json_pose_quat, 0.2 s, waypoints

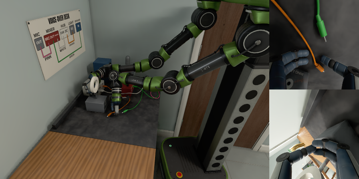R 799 -77 106, 36 73 -58, -59 -30 -75, 0, tips 0 -4 127, 12 4 129, -12 4 129. L 630 -8 1, 14 3 -99, -19 98 0, 25, tips 0 22 129, 12 -21 130, -12 -21 131. Base. Camera 571 786 688, -7 -84 -54, -100 7 2
{"right": {"position": [0.799, -0.077, 0.106], "rotation": [0.458, -0.806, 0.375, -0.012], "gripper": 0.000, "thumb": [0.000, -0.004, 0.127], "index": [0.012, 0.004, 0.129], "middle": [-0.012, 0.004, 0.129]}, "left": {"position": [0.630, -0.008, 0.001], "rotation": [0.070, -0.093, 0.993, 0.006], "gripper": 0.025, "thumb": [0.000, 0.022, 0.129], "index": [0.012, -0.021, 0.130], "middle": [-0.012, -0.021, 0.131]}, "base": [0.000, 0.000, 0.000]}

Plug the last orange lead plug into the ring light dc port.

{"right": {"position": [0.799, -0.078, 0.106], "rotation": [0.455, -0.808, 0.374, -0.018], "thumb": [0.000, 0.000, 0.125], "index": [0.012, 0.001, 0.128], "middle": [-0.012, 0.001, 0.128]}, "left": {"position": [0.630, -0.008, -0.003], "rotation": [0.069, -0.093, 0.993, 0.006], "gripper": 0.016, "thumb": [0.000, 0.018, 0.130], "index": [0.012, -0.017, 0.131], "middle": [-0.012, -0.014, 0.131]}}
